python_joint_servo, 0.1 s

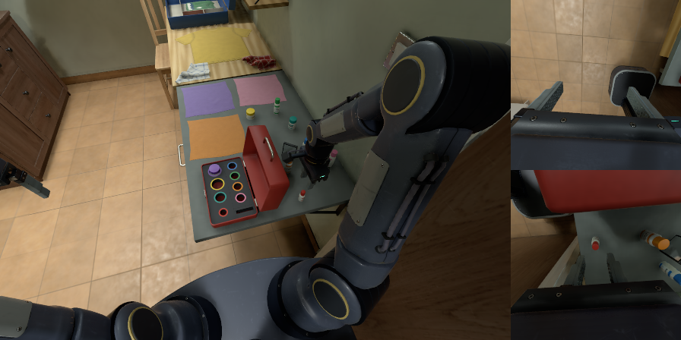R joints -19 24 -36 119 -10 37 -97, 373 -285 913, 0 0 -100, 100 1 0, 36. L joints 20 15 -6 82 -17 75 -23, 419 459 1073, 0 0 -100, 0 -100 0, 110. Torso joints 530. Base. Head -15 55. Camera 42 -18 1533, 55 -15 -82, -26 -97 0
right.servo_j([-0.338, 0.412, -0.633, 2.084, -0.166, 0.642, -1.694])
right.gripper.move(0.036)
left.servo_j([0.358, 0.254, -0.105, 1.432, -0.296, 1.309, -0.401])
left.gripper.move(0.110)
torso.move(0.530)
base.move(0.000, 0.000, 0.000)
head.move(-0.264, 0.961)

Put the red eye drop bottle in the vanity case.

right.servo_j([-0.276, 0.486, -0.597, 2.101, -0.138, 0.543, -1.719])
